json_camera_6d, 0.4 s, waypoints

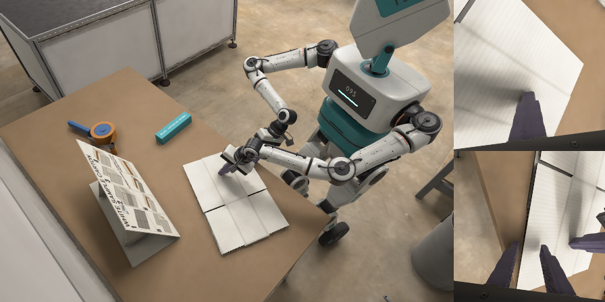R 106 42 1312, -52 69 50, -75 -9 -66, 40. L -22 90 1273, -46 39 80, -78 -61 -15, 0. Base. Camera 1853, 3 -63 -78
{"right": {"position": [0.106, 0.042, 1.312], "rotation": [0.411, 0.716, -0.564, -0.748, -0.089, -0.658], "gripper": 0.040}, "left": {"position": [-0.022, 0.090, 1.273], "rotation": [-0.433, 0.692, -0.578, -0.778, -0.611, -0.148], "gripper": 0.000}, "base": [0.000, 0.000, 0.000]}

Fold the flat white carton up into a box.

{"right": {"position": [0.088, 0.047, 1.311], "rotation": [0.402, 0.718, -0.569, -0.756, -0.090, -0.648], "gripper": 0.040}, "left": {"position": [-0.022, 0.097, 1.281], "rotation": [-0.430, 0.694, -0.578, -0.784, -0.605, -0.142], "gripper": 0.000}, "base": [0.000, 0.000, 0.000]}
